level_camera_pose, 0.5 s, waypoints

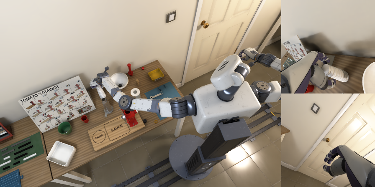R 679 1145 956, -14 93 35, -34 -38 86, 8, tips 15 35 125, 23 59 125, 6 59 125, -10 40 66, -22 39 60. L -454 1304 851, 0 100 0, 95 0 -32, 60, tips 15 -10 124, 23 -84 125, 6 -85 125, -10 -40 66, -22 -39 59. Base. Camera 2270, -6 86 51, 100 7 0
R670786489486593535466462586008t500500500i500500500m500500500r500500500l500500500 L387826463500600500595500468060t500500500i500500500m500500500r500500500l500500500 B500500500

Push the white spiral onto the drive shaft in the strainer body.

R670786489486593535466462586009i501500500 L386827462500600500595500468043t500487500i500512500m500512500
